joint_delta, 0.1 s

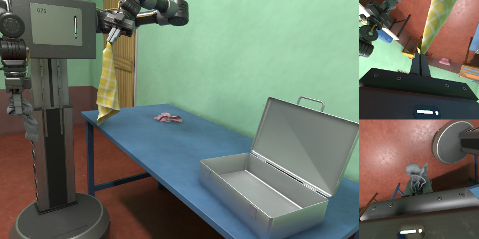R joints 97 33 -112 124 -71 -5 106, 423 -219 252, 1 1 -100, -96 28 0, 15. L joints 102 44 -76 137 -62 -11 151, 474 97 505, 45 -61 -65, 65 73 -24, 2. Torso joints 879. Base. Camera 1489 -352 541, -75 60 -29, 61 79 8

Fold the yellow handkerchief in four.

R498500499488501504490498 L494498499488503501488503 B514500500
